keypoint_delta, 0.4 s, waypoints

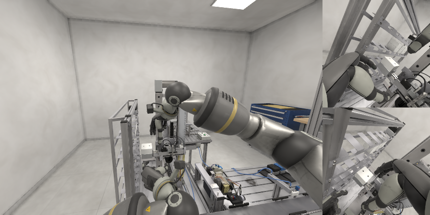R -20 200 414, -11 99 -2, -37 -3 93, 66, tips 13 0 105, 20 79 106, 5 78 105, -8 34 56, -18 33 50. L -18 294 378, 20 26 94, 98 0 -21, 40, tips 13 -3 105, 13 -75 105, 5 -37 63, -8 -34 56, -18 -32 50. Head -9 12. Camera 584, 0 20 98, 100 0 0

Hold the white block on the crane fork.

R478522514501501497493499503t500500500i500500500m500500500r500500500l500500500 L505516516443479524441479494t500500500i500500500m500500500r500500500l501500500 E500501
